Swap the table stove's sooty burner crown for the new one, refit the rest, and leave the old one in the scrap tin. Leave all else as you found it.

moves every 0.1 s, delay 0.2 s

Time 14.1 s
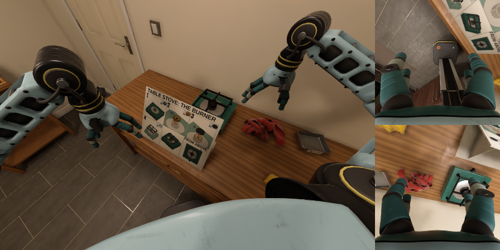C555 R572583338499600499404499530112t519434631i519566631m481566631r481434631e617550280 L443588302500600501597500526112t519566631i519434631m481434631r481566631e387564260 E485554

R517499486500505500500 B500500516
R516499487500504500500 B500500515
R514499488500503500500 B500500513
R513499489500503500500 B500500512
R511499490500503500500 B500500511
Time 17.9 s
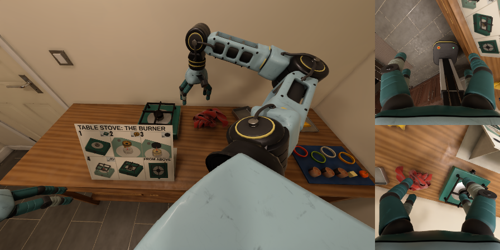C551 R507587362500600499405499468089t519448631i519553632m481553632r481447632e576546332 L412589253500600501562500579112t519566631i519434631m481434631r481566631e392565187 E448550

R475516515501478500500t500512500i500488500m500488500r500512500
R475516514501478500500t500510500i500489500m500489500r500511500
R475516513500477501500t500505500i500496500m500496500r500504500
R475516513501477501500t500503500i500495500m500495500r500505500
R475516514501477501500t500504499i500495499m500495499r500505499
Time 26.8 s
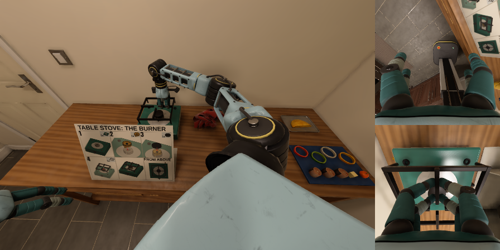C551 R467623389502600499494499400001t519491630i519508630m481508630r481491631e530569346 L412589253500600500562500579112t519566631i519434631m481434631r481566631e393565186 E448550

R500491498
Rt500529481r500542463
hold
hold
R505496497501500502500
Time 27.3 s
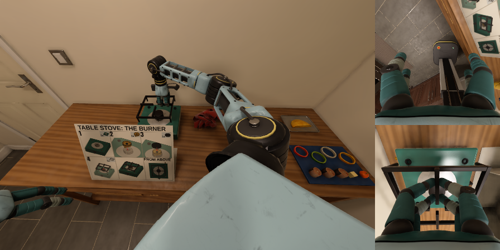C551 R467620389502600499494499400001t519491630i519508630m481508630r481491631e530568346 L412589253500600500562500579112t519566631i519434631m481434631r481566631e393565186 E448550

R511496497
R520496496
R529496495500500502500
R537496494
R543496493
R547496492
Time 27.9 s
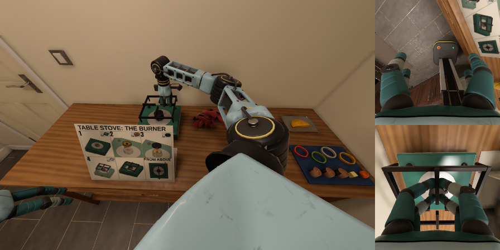C551 R473620389501600500494500400001t519491630i519508630m481508630r481491631e539567346 L412589253500600501562500579112t519566631i519434631m481434631r481566631e393565186 E448550

R549496492
R549496492
R549495492
R549495491
R549495491
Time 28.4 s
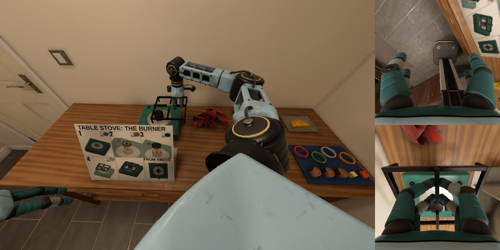C551 R491620387501600500494500400001t519491630i519508630m481508630r481491631e556562343 L412589253500600501562500579112t519566631i519434631m481434631r481566631e392565186 E448550

R549496492
R549497492
R549497492
R547497491
R544498488t500528482i500459463m500459463
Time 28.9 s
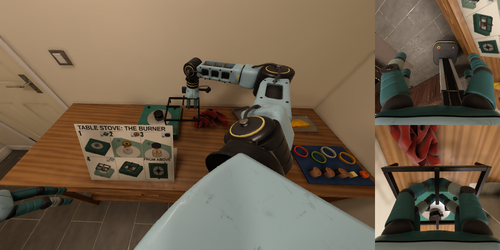C551 R508620385501600500494500400001t519491630i519508630m481508630r481491631e568554338 L412589253500600500562500579112t519566631i519434631m481434631r481566631e392565186 E448550

R540500484e521476480
R533503476e519479480
R525506469
R519508462
R515510458
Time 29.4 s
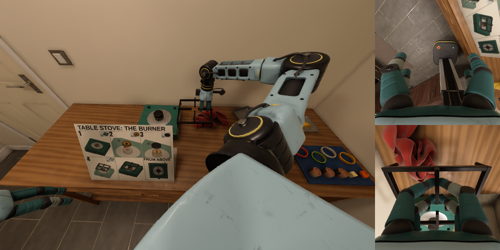C551 R524621380501600500494500400001t519491630i519508630m481508630r481491631e577543330 L412589253500600500562500579112t519566631i519434631m481434631r481566631e392565186 E448550

R513512455
R512513453
R511513453
R512513453
R511515456
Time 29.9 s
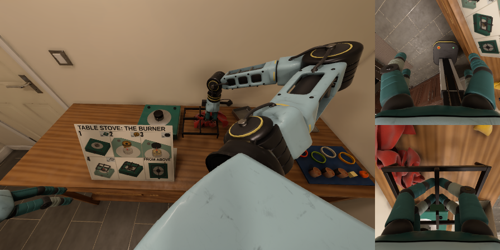C551 R531627364501600500494500400001t519491630i519508630m481508630r481491631e583534321 L412589253500600500562500579112t519566631i519434631m481434631r481566631e392565186 E448550

R510519459
R507525465
R505530472
R503533479
R502532486
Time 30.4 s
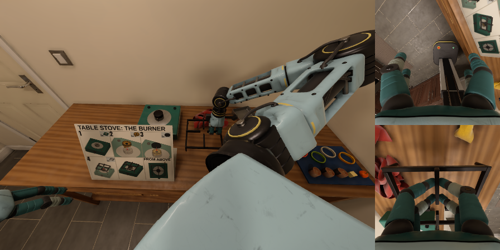C551 R535636349501600500494500400001t519491630i519508630m481508630r481491631e584531319 L412589253500600501562500579112t519566631i519434631m481434631r481566631e392565186 E448550

R502526491
R500518495
R500510496
R500503497
hold
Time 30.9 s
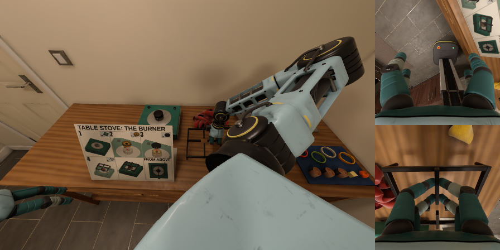C551 R536647344501600499494499400001t519491630i519508630m481508630r481491631e582535323 L412589253500600501562500579112t519566631i519434631m481434631r481566631e392565186 E448550

hold
hold
hold
hold
R499497499
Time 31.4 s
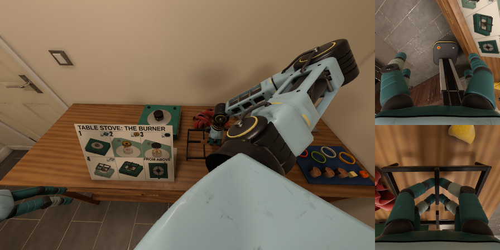C551 R536649344501600499494499400001t519491630i519508630m481508630r481491631e581536324 L412589253500600501562500579112t519566631i519434631m481434631r481566631e392565186 E448550

hold
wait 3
R500498498
R501499498
R500501498
R500501499t500528483m500459462
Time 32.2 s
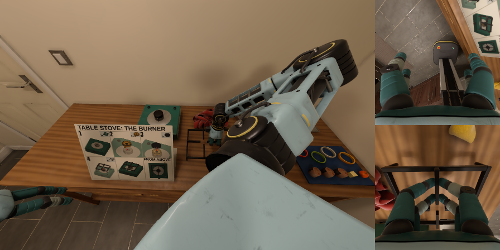C551 R535649345501600499494499400001t519491630i519508630m481508630r481491631e581536324 L412589253500600501562500579112t519566631i519434631m481434631r481566631e392565186 E448550

R499502499
R499502499
R499502498
R500501498
R500501498
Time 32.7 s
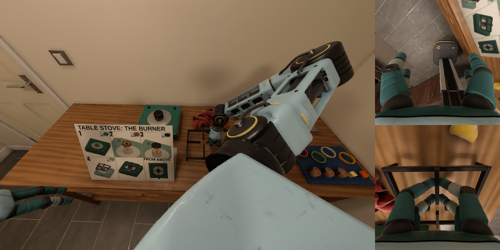C551 R535651345501600499494499400001t519491630i519508630m481508630r481491631e581538325 L412589253500600501562500579112t519566631i519434631m481434631r481566631e392565186 E448550

R500501498
R500501498
R500501498
R500501498
R500502498
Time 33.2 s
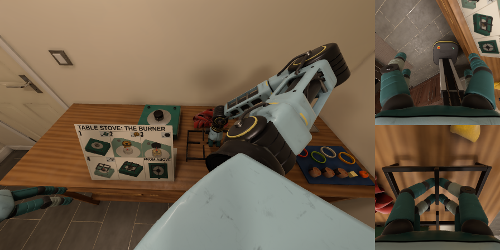C551 R535653345501600499494499400001t519491630i519508630m481508630r481491631e580539326 L412589253500600501562500579112t519566631i519434631m481434631r481566631e392565186 E448550

R500502498
R500502499
R500497499500500501500
hold
hold
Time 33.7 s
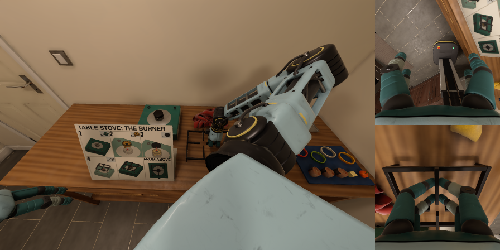C550 R535654345500600499494499400001t519491630i519508630m481508630r481491631e580539327 L412589253500600501562500579112t519566631i519434631m481434631r481566631e392565186 E448550

hold
R500497498
hold
R500499498501500499500t500523488i500465473m500464472r500537472
R500500498t500509496i500485492m500484492r500516492
R500501499t500499500i500501500m500501500r500499500
